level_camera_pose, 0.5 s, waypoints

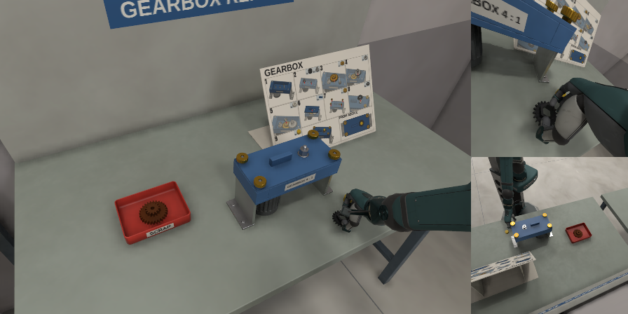R 309 692 498, -22 97 6, 25 0 97, 15, tips 17 25 107, 18 67 108, 6 44 66. Base. Camera 699, 2 69 73, 100 -3 0
R577673374478597506525500597015t500500500i500500500m500500500 B500500500

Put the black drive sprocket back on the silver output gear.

R576648375478598505524500597000t500503499i501495498m500500498
